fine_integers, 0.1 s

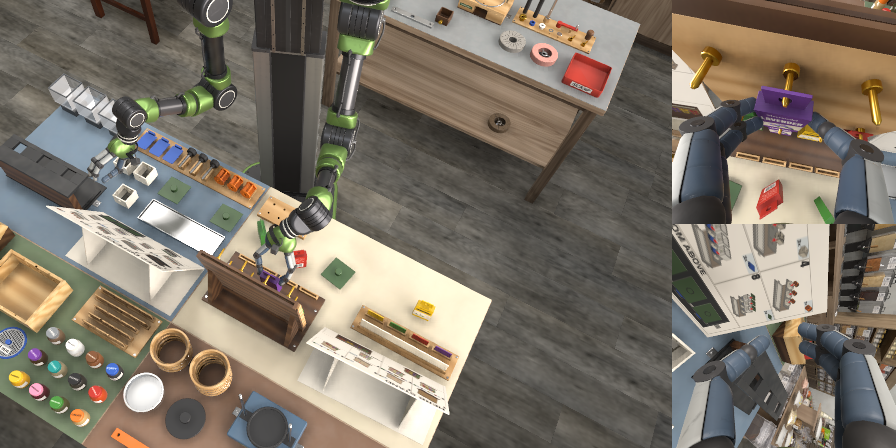R 443 -528 1057, 66 -55 -50, 38 -33 86, 32, tips 0 -25 145, 12 23 146, -12 24 147. L 718 34 1054, 62 -18 -77, -31 -95 -3, 50, tips 0 34 145, 12 -35 147, -12 -31 146. Base. Camera 1404 145 2602, -49 4 -87, -6 99 8
44349,-52796,105654,19418,9039,5246,3157,0,-2508,14533,1152,2338,14610,-1152,2380,14680,71796,3443,105429,28409,-4592,10375,4975,0,3382,14506,1151,-3540,14658,-1151,-3066,14637,0,0,0

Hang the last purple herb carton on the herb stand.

44340,-52773,105668,19418,9039,5244,3176,0,-2461,14576,1152,2349,14605,-1152,2370,14685,72280,3184,105320,28397,-4595,10396,4843,0,3436,14506,1151,-3593,14658,-1152,-3116,14637,-2,22,0
